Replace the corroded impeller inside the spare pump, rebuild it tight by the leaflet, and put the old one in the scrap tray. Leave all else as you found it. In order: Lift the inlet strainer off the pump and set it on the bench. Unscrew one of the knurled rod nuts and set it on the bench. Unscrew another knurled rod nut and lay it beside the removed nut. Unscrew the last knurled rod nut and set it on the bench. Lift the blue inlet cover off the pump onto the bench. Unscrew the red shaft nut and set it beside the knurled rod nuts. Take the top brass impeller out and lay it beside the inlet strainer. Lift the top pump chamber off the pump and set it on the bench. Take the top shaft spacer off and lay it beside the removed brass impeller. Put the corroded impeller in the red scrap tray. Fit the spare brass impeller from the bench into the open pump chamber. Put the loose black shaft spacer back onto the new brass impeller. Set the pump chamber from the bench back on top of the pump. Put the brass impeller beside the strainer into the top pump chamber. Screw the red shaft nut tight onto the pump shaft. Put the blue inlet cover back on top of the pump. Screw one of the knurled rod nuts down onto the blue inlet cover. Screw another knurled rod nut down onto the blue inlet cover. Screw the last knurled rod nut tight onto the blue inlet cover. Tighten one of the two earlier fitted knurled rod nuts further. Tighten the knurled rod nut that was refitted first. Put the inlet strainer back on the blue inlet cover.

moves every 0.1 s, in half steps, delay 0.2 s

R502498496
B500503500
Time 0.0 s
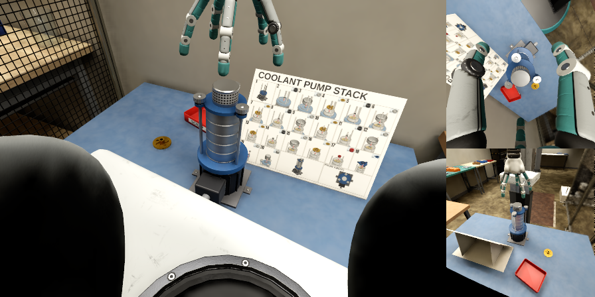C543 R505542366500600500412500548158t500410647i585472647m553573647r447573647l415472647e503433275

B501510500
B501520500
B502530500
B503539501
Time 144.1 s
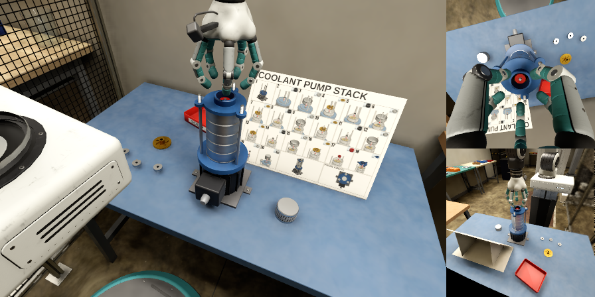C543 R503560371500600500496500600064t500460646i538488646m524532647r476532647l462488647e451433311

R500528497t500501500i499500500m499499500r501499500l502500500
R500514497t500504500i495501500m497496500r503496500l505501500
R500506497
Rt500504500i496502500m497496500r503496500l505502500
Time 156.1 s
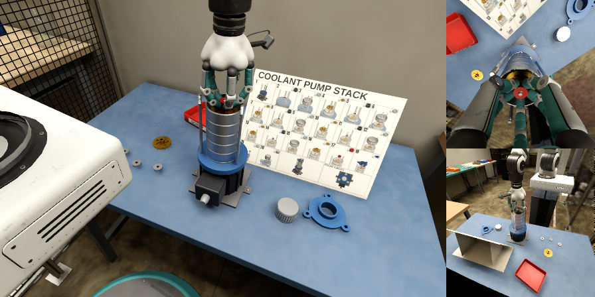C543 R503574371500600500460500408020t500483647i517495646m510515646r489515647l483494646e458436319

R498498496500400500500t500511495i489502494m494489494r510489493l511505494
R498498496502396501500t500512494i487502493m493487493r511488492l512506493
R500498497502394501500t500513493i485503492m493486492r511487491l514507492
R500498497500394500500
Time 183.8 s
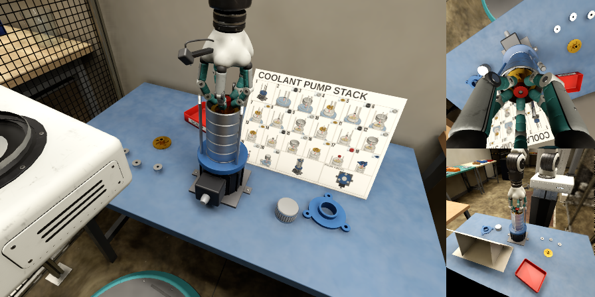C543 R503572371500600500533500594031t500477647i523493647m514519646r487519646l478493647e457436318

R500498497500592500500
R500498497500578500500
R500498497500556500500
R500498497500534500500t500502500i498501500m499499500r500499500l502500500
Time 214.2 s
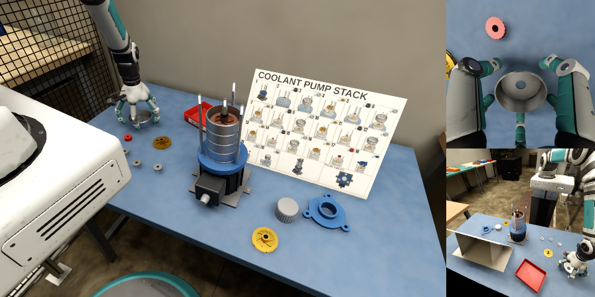C543 R424640444500600499494501600108t500438646i559481647m537550646r463550646l441481646e429498380

R500426497t500510500i491503500m494492500r506492500l509503500
R501408498t500511500i490503500m493491500r506491500l510503500
R501396498t500511500i489503500m493490500r507491500l511503500
R501392498t500511500i489504500m493491500r507491500l511503500
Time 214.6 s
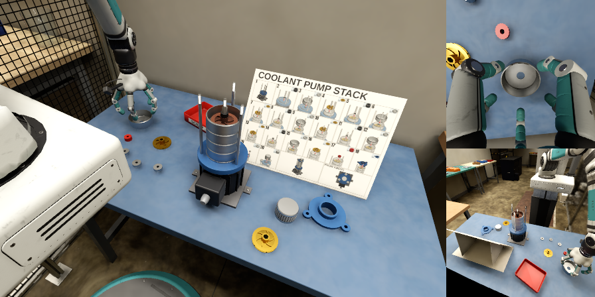C543 R424627444500600500494500600094t500445646i553483647m533545646r468545647l447483646e429489377

R500392497t500511500i489504500m493491500r507490500l511504500
R500392497500502500500t500511500i488504500m493491500r507490500l511504500
R503390497t500511500i488504500m493491500r507490500l511504500
R507392492t500511500i488504500m493491500r507491500l511503500
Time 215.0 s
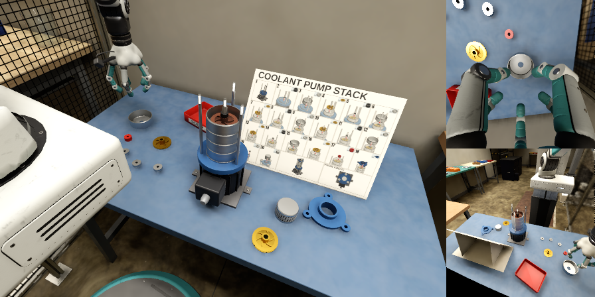C543 R424604444500600500494500600067t500459646i541487647m524534646r476534647l460487646e430474370

R515394486t500511500i489503500m493490500r507491500l511503500
R524398476t500503500i497501500m498497500r502498500l503501500
R536404465t500505498i492502497m496494497r505493497l507502497
R549420452t500501500i498501500m499499500r501498500l502501500
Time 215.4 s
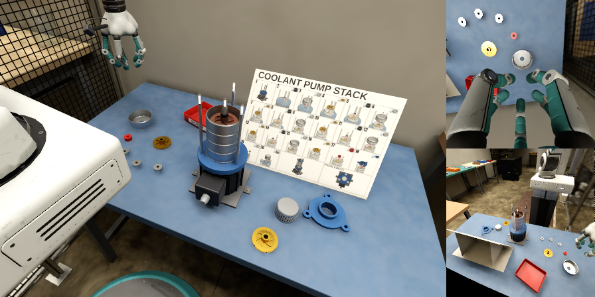C543 R425583443500600500495500600043t500471647i529491647m517525647r483524647l471490647e431460360

R561434442t500504500i496501500m498497500r502496500l504501500
R569452435m499498501l502501501
R576466431i497501499m499498499r502497499l502501499
R578480428498502499500t500507497i489504495m494491495r507491495l510503495
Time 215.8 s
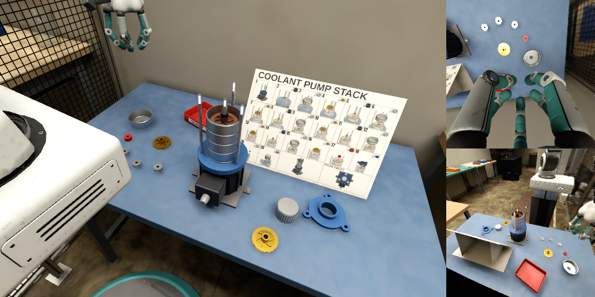C543 R437564432500600501495499600033t500475646i524492647m515521646r485520646l476492646e436448347

R578488425t500499500i500501500m500501500r500501500l499500500
R578492425t500503498i495502498m497496498r503496498l505502498
R580492426t500497502i505498503m503504503r497504503l496499503
R580492426t500500501i499500500m500500501r500499500l500500501
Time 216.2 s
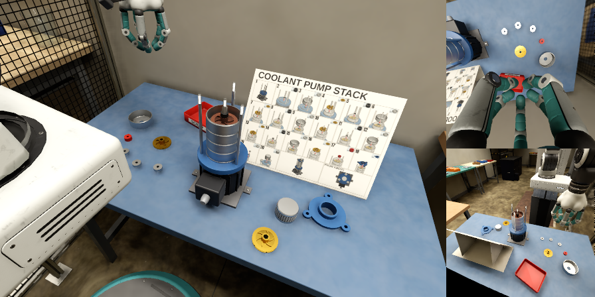C543 R452561418500600500496500600022t500480645i517495644m511516644r489514644l481494644e441440335

R578492425t500505498i492502497m496494497r504494497l507502497
R578492425500502500500t500499501i502499501m501501501r498502501l499499501
R580492426
R580492426t500496502
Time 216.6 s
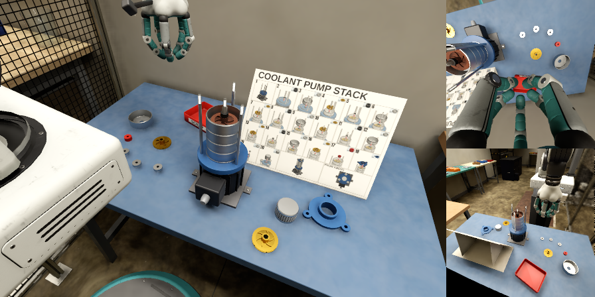C543 R471559401500600500496500600020t500481645i515495644m511515644r490513644l483495644e445436324

R580492426
R580492426
R578494425
R572500432
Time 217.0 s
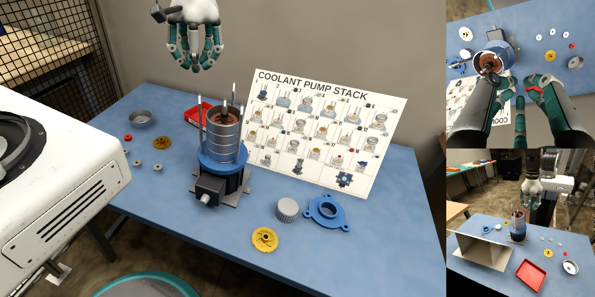C543 R488558385500600501496499600029t500477647i521493646m513518646r486518646l479493646e448434315

R560510443
R537518466
R516522485
R504514495
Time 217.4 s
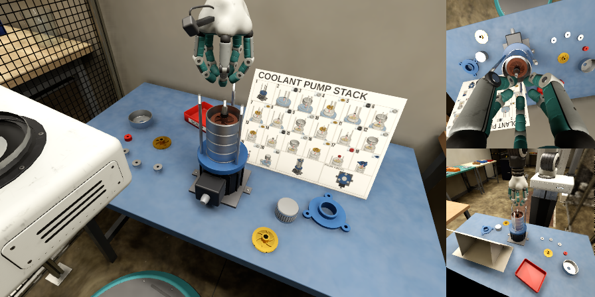C543 R501559373500600501496499600030t500477647i521493646m513518646r486518646l479493646e450433311

hold
hold
hold
hold
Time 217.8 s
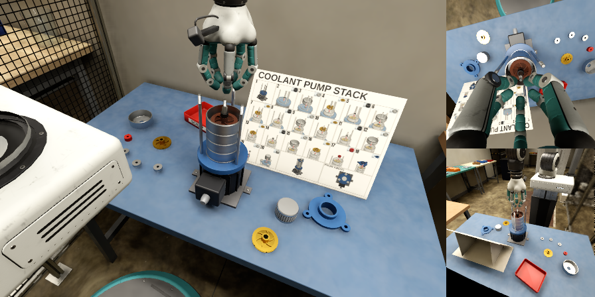C543 R503562371500600500496500600030t500477647i521493646m513518646r486518646l479493646e452433312

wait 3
R500512497
R500528497
R500542500
R500550500
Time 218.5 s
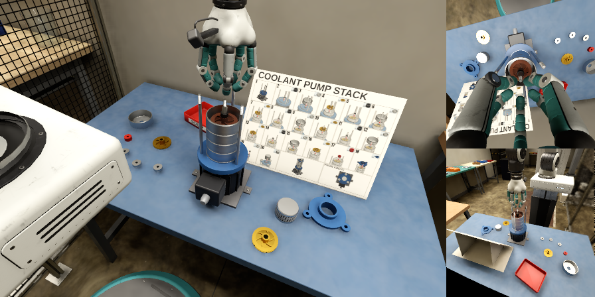C543 R503564371500600500496500600030t500477647i521493646m513518646r486518646l479493646e452434313

R500554497
R500552497
R500540497500502500500
R500526497t500502500i499501500m499499500r501499500l501501500
